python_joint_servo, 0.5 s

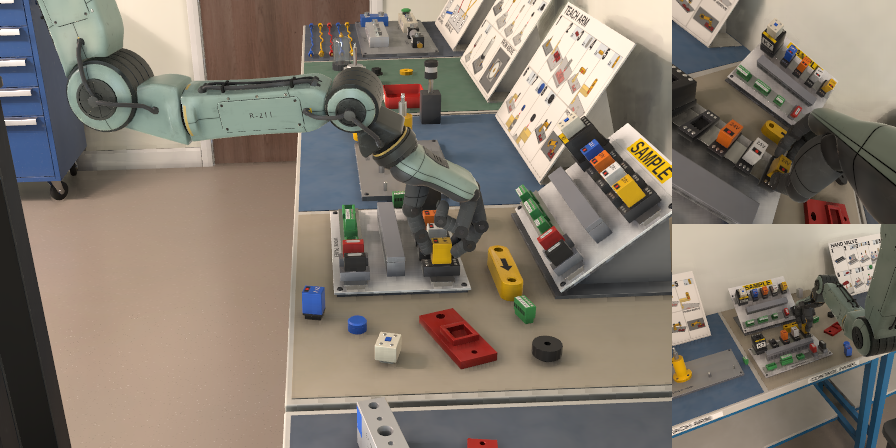R joints 4 7 89 9 -59 -14, 631 7 56, 1 1 -100, 99 14 1, 22, tips 19 34 148, 31 75 150, 8 75 149, -13 51 68. Torso joints 834. Base. Camera 603 -1085 595, -11 90 -42, 99 11 -3
arm.servo_j([0.074, 0.123, 1.545, 0.160, -1.026, -0.249])
arm.gripper.move(0.022)
arm.move_thumb(0.019, 0.034, 0.148)
arm.move_index(0.031, 0.075, 0.150)
arm.move_middle(0.008, 0.075, 0.149)
arm.move_ring(-0.013, 0.051, 0.068)
torso.move(0.834)
base.move(0.000, 0.000, 0.000)

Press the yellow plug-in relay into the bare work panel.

arm.servo_j([0.075, 0.123, 1.547, 0.160, -1.030, -0.249])
arm.gripper.move(0.025)
arm.move_thumb(0.019, 0.033, 0.148)
arm.move_index(0.031, 0.076, 0.150)
arm.move_middle(0.008, 0.076, 0.150)
arm.move_ring(-0.013, 0.050, 0.068)
